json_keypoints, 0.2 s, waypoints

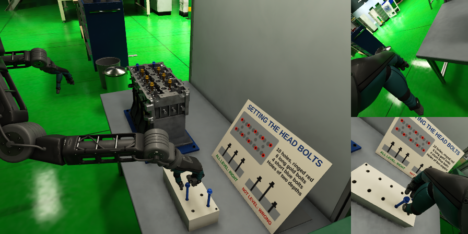R 140 -816 143, 0 0 -100, 64 -77 0, 24, tips 15 28 125, 24 67 126, 6 66 125, -10 41 66. L 576 -4 163, 0 0 -100, -100 0 0, 96, tips 15 12 123, 21 -106 124, 4 -106 125, -13 -107 122. Camera -445 -968 782, 80 26 -54, 31 -95 0
{"right": {"points": [140.4, -816.6, 263.4, 126.3, -799.6, 143.5, 154.3, -833.1, 143.4], "thumb": [14.9, 27.8, 124.7], "index": [24.2, 66.6, 125.7], "middle": [6.1, 66.3, 125.4], "ring": [-9.9, 40.5, 66.1]}, "left": {"points": [576.1, -4.0, 283.3, 518.1, -3.9, 163.3, 634.1, -3.9, 163.3], "thumb": [15.0, 12.0, 123.1], "index": [21.1, -105.6, 124.2], "middle": [4.0, -106.2, 125.3], "ring": [-12.6, -106.9, 121.5]}}

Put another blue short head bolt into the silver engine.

{"right": {"points": [140.5, -816.4, 258.9, 126.3, -799.5, 138.9, 154.6, -833.3, 138.9], "thumb": [14.9, 27.9, 124.7], "index": [24.3, 67.2, 125.6], "ring": [-10.0, 40.7, 66.3]}, "left": {"points": [576.0, -4.0, 283.3, 518.0, -4.0, 163.3, 634.0, -4.1, 163.3]}}
